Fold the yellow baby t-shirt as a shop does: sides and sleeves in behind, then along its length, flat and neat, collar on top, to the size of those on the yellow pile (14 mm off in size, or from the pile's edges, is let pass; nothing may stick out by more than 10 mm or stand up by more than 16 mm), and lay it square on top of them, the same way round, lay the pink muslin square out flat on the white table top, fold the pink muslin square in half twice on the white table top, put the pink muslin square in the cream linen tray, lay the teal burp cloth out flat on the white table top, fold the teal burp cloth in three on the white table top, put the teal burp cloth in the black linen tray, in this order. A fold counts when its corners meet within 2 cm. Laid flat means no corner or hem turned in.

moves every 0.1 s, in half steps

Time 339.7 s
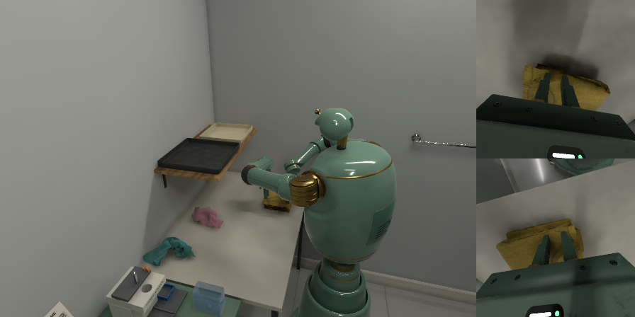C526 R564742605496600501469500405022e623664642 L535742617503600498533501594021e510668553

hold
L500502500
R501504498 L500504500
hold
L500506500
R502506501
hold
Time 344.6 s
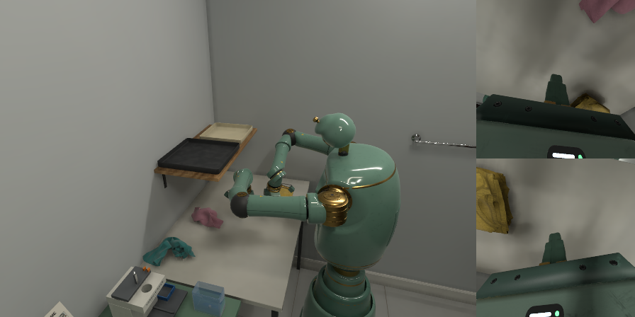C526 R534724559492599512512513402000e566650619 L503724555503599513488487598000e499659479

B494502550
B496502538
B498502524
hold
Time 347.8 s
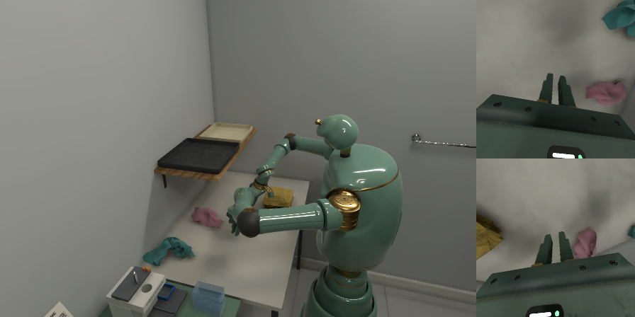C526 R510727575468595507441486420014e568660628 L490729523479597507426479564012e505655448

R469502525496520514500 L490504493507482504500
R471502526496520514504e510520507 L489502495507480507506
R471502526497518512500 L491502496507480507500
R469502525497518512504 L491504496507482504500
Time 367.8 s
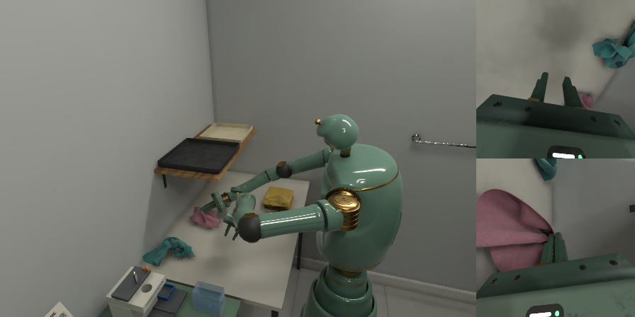C526 R442738583409529471472404491002e556687597 L483731520465593510412463530030e506658445

Re494490498
hold
Re492486495
R503498499500502500500
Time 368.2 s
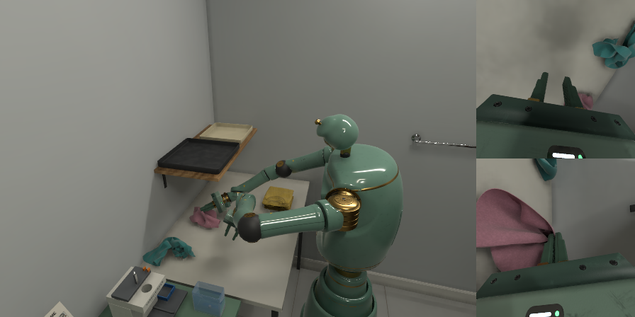C526 R442738583409529471472404491002e555685597 L483731520465593510412463530030e506658445

R506492499501504498500
R510490499499504497500
R513484499501504498500e516492541
R513478499
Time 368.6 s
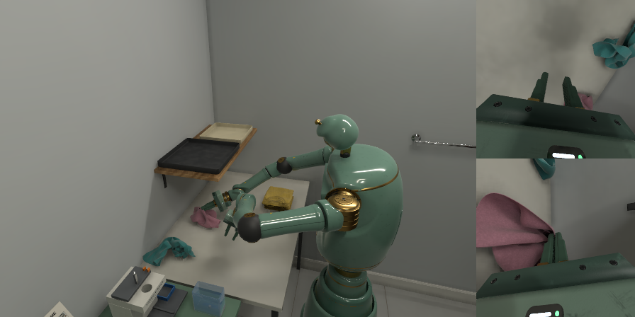C526 R444736582408531475470405492002e557683603 L483731520465593510412463530030e506658445

R514474497501502498500
R515472491501502498500e509478534
R516476489502502497500
R517478496503504495500
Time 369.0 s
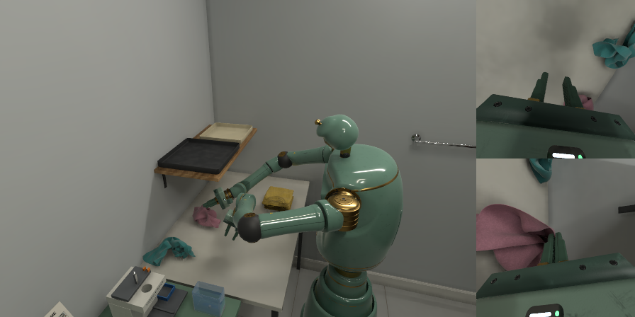C526 R447731581408532476469405491002e558678610 L483731520465593510412463530030e505658445

R518480502503506495500
R521480501503508495500
R520480499503508495500
R521480497503508495500
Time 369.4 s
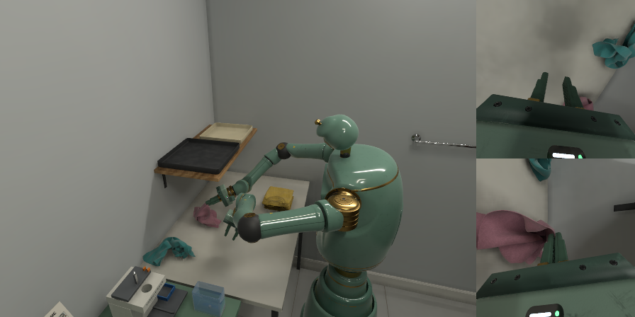C526 R451726581408536482465407491002e557666613 L483731520465593510412463530030e505658445

R524480496503508492500
R528480497503508492500
R530482498503508492500e501454506
R533482497502510489500e506462509
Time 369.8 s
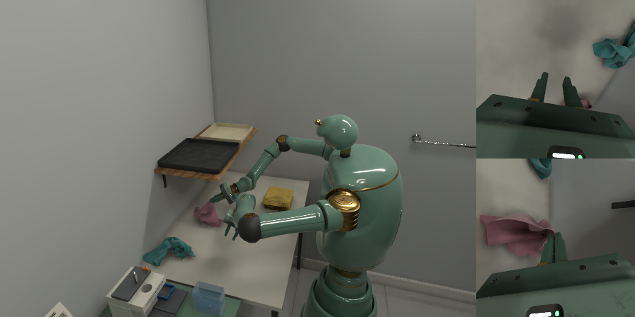C526 R457723581410541488460409491002e556656614 L483731520465593510412463530030e505658445

R537482495503512488500
R539480494502512489500
R542482494503512488500
R543482497503512488500e503456499
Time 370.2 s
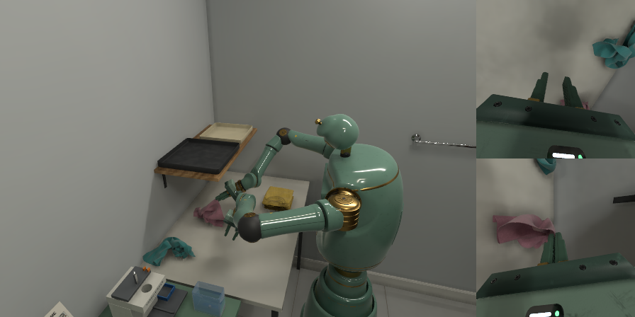C526 R466719580413549497451413493002e557646614 L483731520465593510412463530030e506658445

R544482495503512488500e507468504 Le498496499
R544482495503514488500
R542478494505514489500e504464493
R543482492503512488500
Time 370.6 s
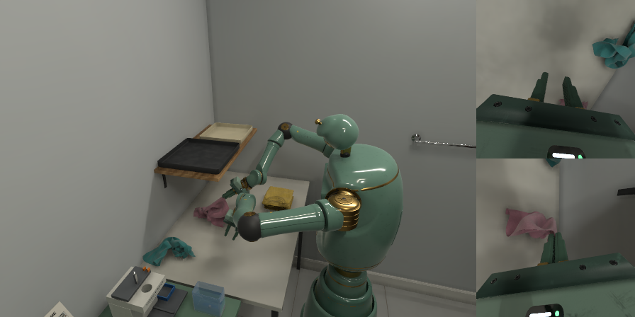C526 R474716579417555506444417495002e559639615 L483731521465593510412463530030e506657445

R541482491499510487500
R543480492495510485500
R546476492496510483500
R549474491496510483500e516458498
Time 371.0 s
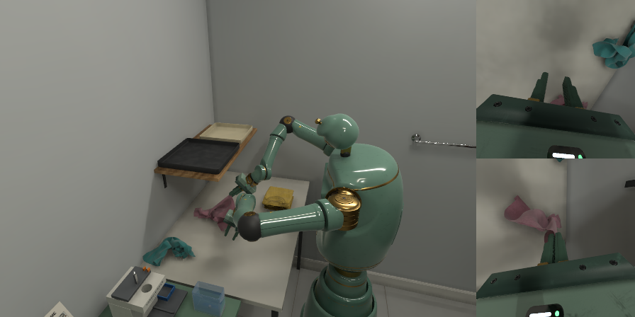C526 R485711577425565511435424501002e561630614 L483731520465593510412463530030e506657445

R549474491496510483500e517472506
R546476492494510484500
R544474490495512485500
R548480488496512483500
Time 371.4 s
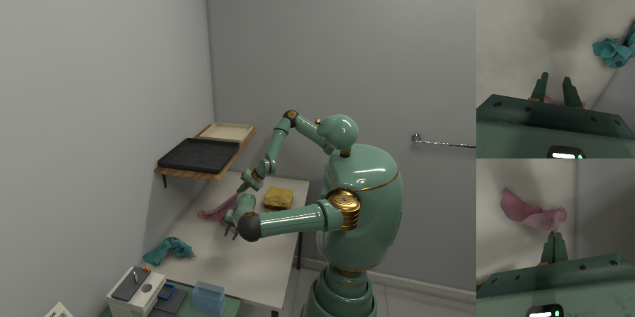C526 R495706576434573515427432509002e565623614 L483731521465593510412463530030e505657445

R548484488496510483500
R546488492495510485500e515480503
R545490493495510485500e513496513
R547494494494508484500
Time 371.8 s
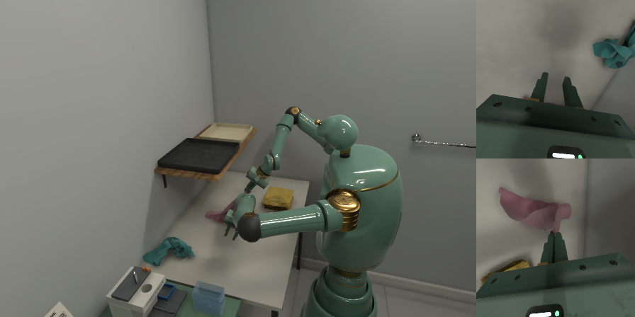C526 R505704574444581517421442516002e568618614 L483731520465593510412463530030e505658445

R549498491493508486500
R549502491493508486500
R549502491493506486500
R550504492491506485500
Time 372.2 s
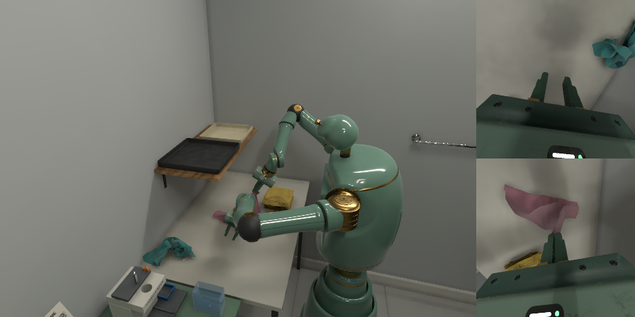C526 R516704572453587514416451523002e571615616 L483731520465593510412463530030e505658445

R552504493491506485500e514502516
R552504493493506486500e513514525
R549504494493506486500
R544504495494506487500
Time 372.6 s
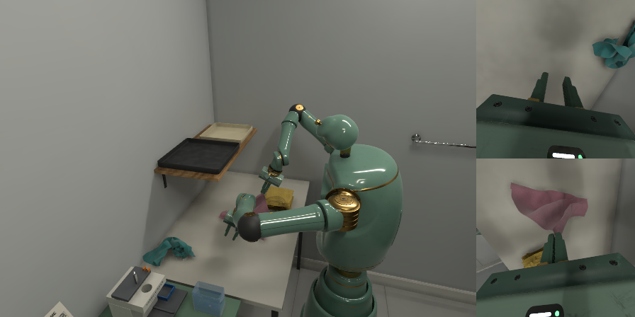C526 R525705571462592511413460529002e573616620 L483731520465593510412463530030e505658445

R540504493495504490500
R535502494494504491500
R528502497495502492500
R518502498497502493500
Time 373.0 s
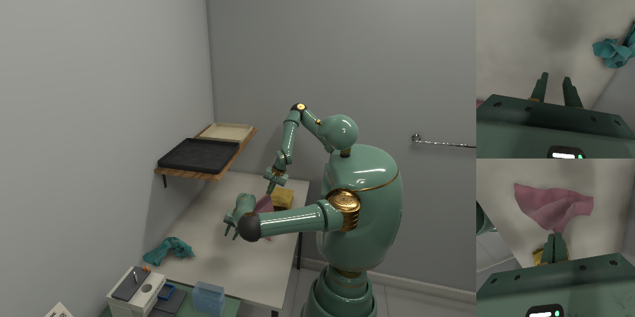C526 R532706570468594509411467532002e575616621 L483731520465593510412463530030e505658445

R508500498
hold
hold
hold
L507500500499502497504
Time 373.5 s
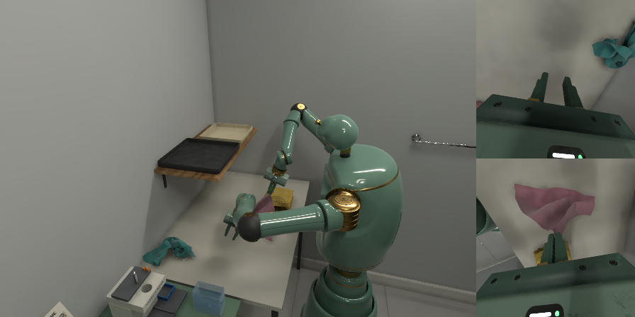C526 R533706570470595509411469533002e576616621 L483731520465593510412463530030e505658445

L515500503498502496508
L519500503498502496500
L523500505498504496503
L526502505498504496500
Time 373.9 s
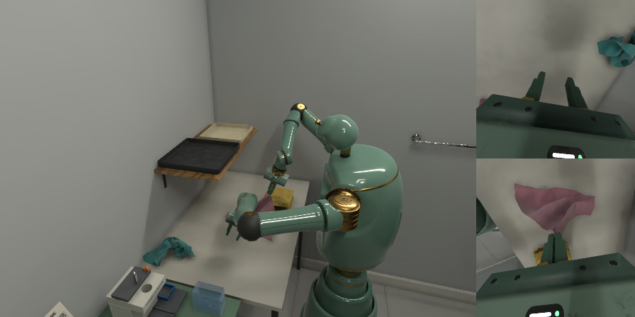C526 R533706570470595509411469533002e576616621 L486731521467594510412466532041e505657446

L526502505496504495504
L527502503497504493500
L530500505497506493504
L532502506497506493500
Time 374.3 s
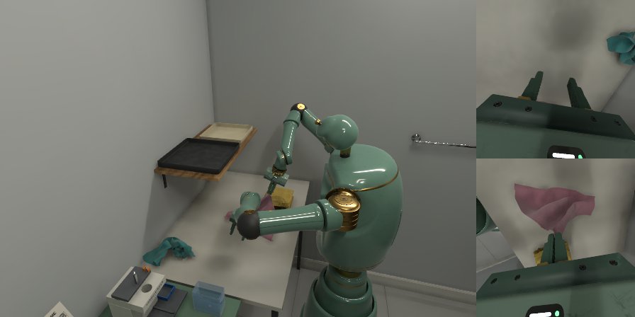C526 R533706570470595509411469533002e576616621 L493732522472596508411471536049e505657447

L531502508496506495503
L531502508496504495500
L532502506497504493504
L533502507497506493500
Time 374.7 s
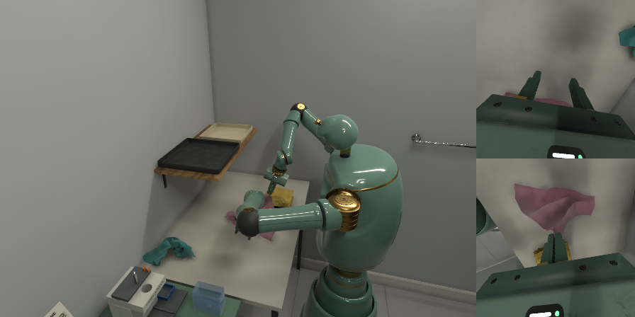C526 R533706570470595509411469533002e576616621 L499733523475597507412475539056e505657450

L532502509497506493504
L530502510496504495500
L528504511496504495500
L529506514497504493500
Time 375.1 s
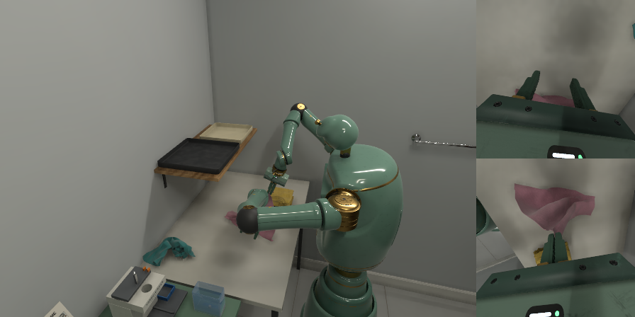C526 R533706570470595509411469533002e576616621 L505733525480598505412479543060e505657454

L531508515497506493500
L532510516497506493500
L535512520497506493504
L537514524500506493500
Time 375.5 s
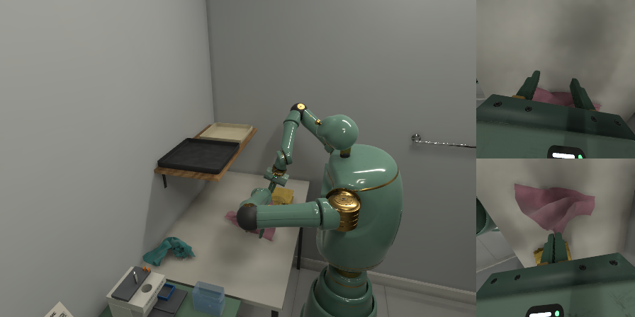C526 R533706570470595509411469533002e576616621 L512736529485599504413485548064e505658459

L539516525500506493500
L536518526497506493500
L534518524497506493506
L531518525499506494500
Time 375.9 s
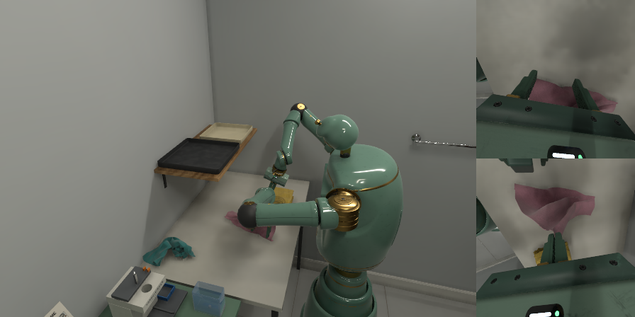C526 R533706570470595509411469533002e576616621 L520740535491600503415490552070e506661466

L530518524499506494500
L526518522499504494500
L523516520
L518514516501502498500
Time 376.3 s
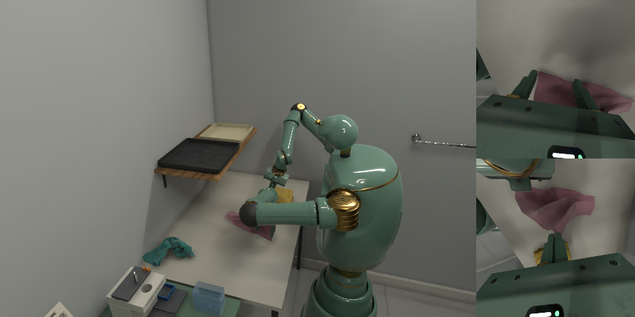C526 R533706570470595509411469533002e576616621 L525743539494600502416494554070e507665472

L514514511501502498500
L508512510
L505510508
L503510507
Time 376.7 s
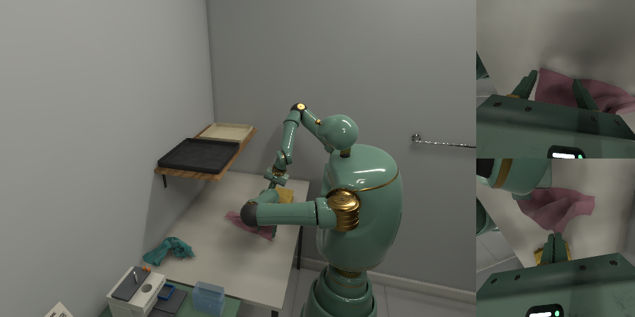C526 R533706570470595509411469533002e576616621 L528746542495600502417494555070e508667475

L502510504
L502510504
L502508504
L501506503
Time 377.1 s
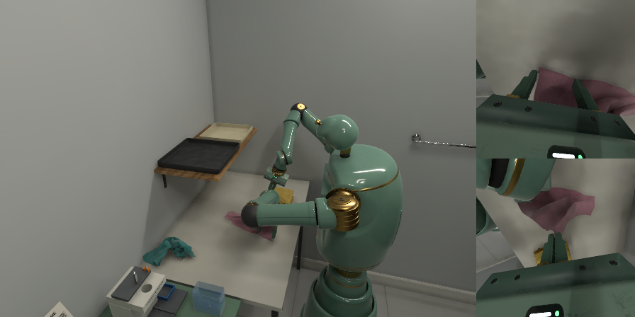C526 R533706570470595509411469533002e576616621 L528749543495600502417494555070e509669476

L502504501
hold
hold
hold
L500502500
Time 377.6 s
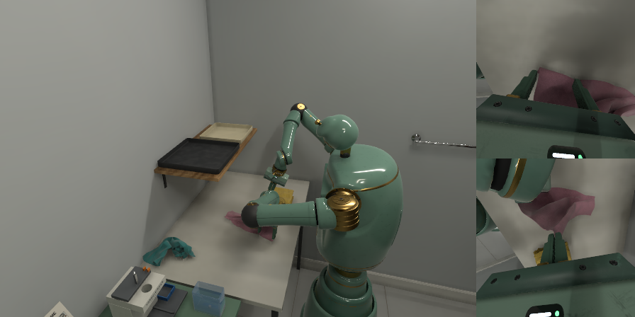C526 R533706570470595509411469533002e576616621 L528749543495600503417494555070e509669476

L499504502
L501506503
L502508501
L502508501
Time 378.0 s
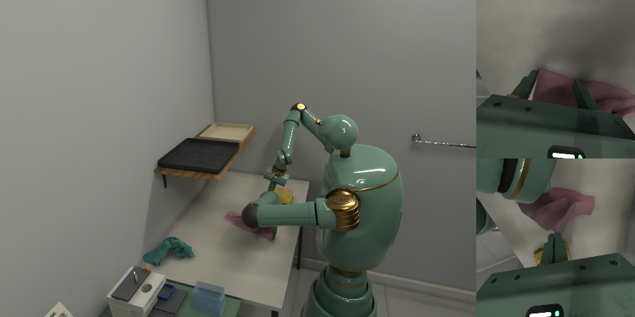C526 R533706570470595509411469533002e576616621 L528751544495600502417494555070e509671477

L502506501
L501506503
hold
L502502501
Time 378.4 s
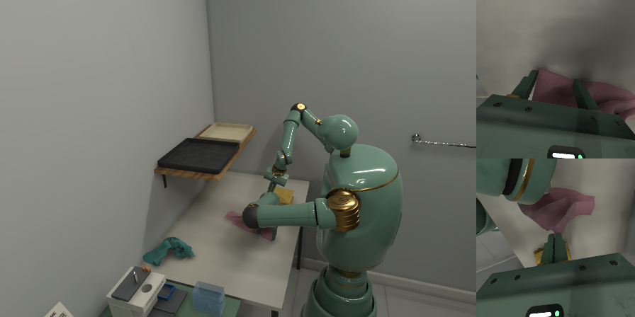C526 R533706570470595509411469533002e576616621 L528752544495600502417494555070e509672477

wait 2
L500498500
hold
L500500500
L500502500
L500504500
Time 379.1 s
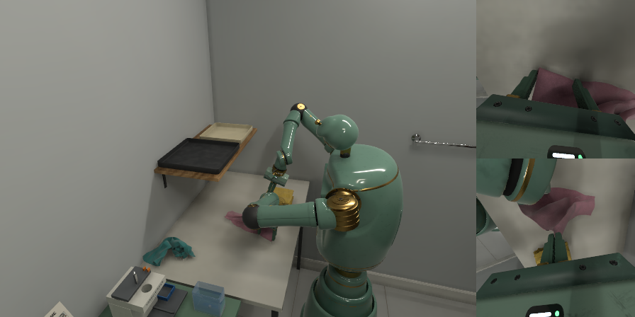C526 R533706570470595509411469533002e576616621 L528753544495600503417494555070e509672477

hold
L501502498
L501504498
hold
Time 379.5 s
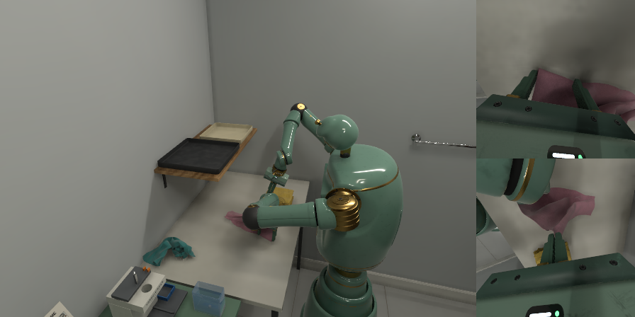C526 R533706570470595509411469533002e576616621 L528753544495600502417494555070e510672477

L502502501
L502502501
hold
hold
R503500502
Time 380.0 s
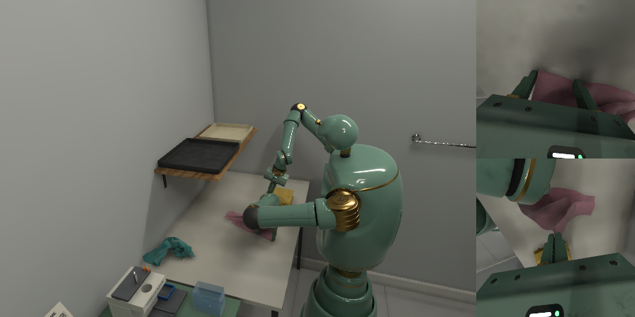C526 R533706570470595509411469533002e576616621 L528754544495600502417494555070e510673477

R507500507499500497500
R511500509499502497500e508514517
R512500510498502496500
R513502513498502496500e512518522
